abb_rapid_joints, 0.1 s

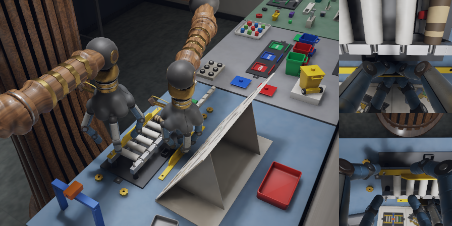R joints 50 66 -125 137 48 -86 51, 355 -115 120, 0 0 -100, 71 71 0, 85, tips 0 -52 179, 52 0 179, 0 52 179, -52 0 178. L joints 39 48 -107 106 45 -90 31, 498 34 27, -1 3 -100, -73 69 3, 6, tips 0 12 179, 13 1 178, -1 -13 178, -14 -1 178. Torso joints 483. Base. Camera 917 -655 827, -43 64 -63, 84 54 -3
T_ROB_R: MoveAbsJ [50.2,66.2,-125.3,137.1,48.2,-86.3,50.8], vmax, fine, tool0;
T_ROB_R: g_MoveTo 84.7;
T_ROB_R: Set_thumb [0.0,-52.3,178.6];
T_ROB_R: Set_index [51.7,0.1,179.0];
T_ROB_R: Set_middle [-0.1,52.0,179.0];
T_ROB_R: Set_ring [-51.6,0.0,178.4];
T_ROB_L: MoveAbsJ [39.1,48.0,-107.2,106.0,45.2,-90.2,30.9], vmax, fine, tool0;
T_ROB_L: g_MoveTo 6.1;
T_ROB_L: Set_thumb [0.0,12.4,178.5];
T_ROB_L: Set_index [12.6,0.6,177.8];
T_ROB_L: Set_middle [-0.7,-13.3,177.9];
T_ROB_L: Set_ring [-13.6,-0.8,177.8];
Set_torso [482.7];
Set_base [0.0,0.0,0.0];

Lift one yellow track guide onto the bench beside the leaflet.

T_ROB_R: g_MoveTo 84.3;
T_ROB_R: Set_thumb [0.0,-52.3,178.5];
T_ROB_R: Set_index [52.0,-0.1,178.3];
T_ROB_R: Set_middle [-0.1,52.0,178.3];
T_ROB_R: Set_ring [-51.9,0.0,178.4];
T_ROB_L: MoveAbsJ [39.0,47.9,-107.2,105.8,45.1,-90.2,30.9], vmax, fine, tool0;
T_ROB_L: g_MoveTo 8.3;
T_ROB_L: Set_thumb [0.0,14.2,178.7];
T_ROB_L: Set_index [14.2,0.7,177.9];
T_ROB_L: Set_middle [-0.9,-15.0,178.0];
T_ROB_L: Set_ring [-15.3,-0.9,177.9];
Set_base [-0.1,0.0,0.0];
